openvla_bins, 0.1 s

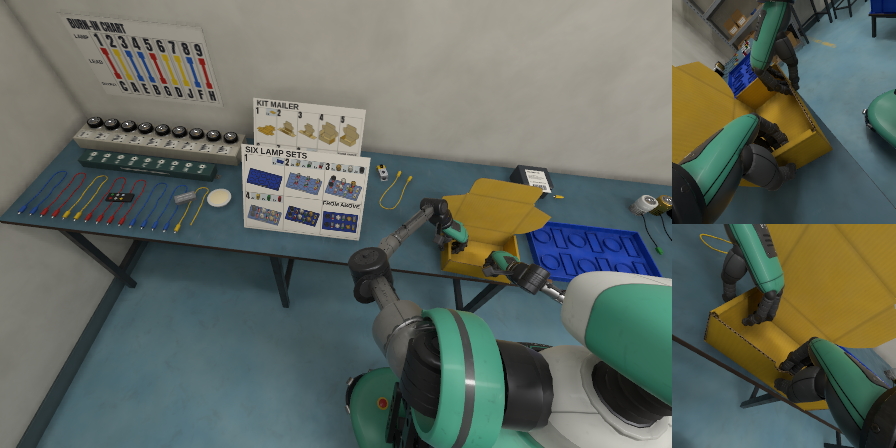R 499 158 1014, -4 54 84, 14 -83 54, 0, tips 16 42 124, 21 54 125, 4 54 125, -12 53 120, -26 51 109. L 389 87 1069, -2 58 82, -99 -15 7, 21, tips 15 -28 123, 21 -63 125, 4 -65 124, -12 -67 121, -27 -64 109. Base. Camera 1746, 5 -57 -82

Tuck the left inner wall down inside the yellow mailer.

128 128 128 128 128 128 1 128 128 128 128 128 128 128 128 128 128 128 128 128 128 128 127 128 128 128 126 129 6 128 127 128 128 130 128 128 128 128 128 128 128 128 129 128 128 128 128
